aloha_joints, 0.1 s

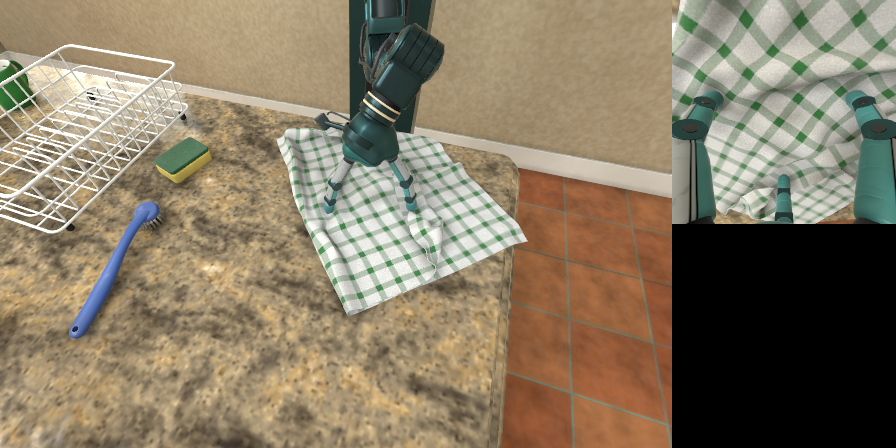R joints -23 32 94 -35 -102 -132, 542 130 15, 0 1 -100, -77 64 0, 148, tips 0 -84 152, 74 43 152, -74 43 152. Torso joints 675. Camera 988 247 498, -57 -24 -79, -34 94 -4
[-0.403, 0.556, 1.633, -0.618, -1.775, -2.306, 1.00, 0.000, -0.084, 0.152, 0.074, 0.043, 0.152, -0.074, 0.043, 0.152, 0.675]

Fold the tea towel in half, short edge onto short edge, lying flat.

[-0.374, 0.537, 1.656, -0.554, -1.714, -2.419, 1.00, 0.000, -0.084, 0.152, 0.072, 0.041, 0.153, -0.072, 0.041, 0.153, 0.674]
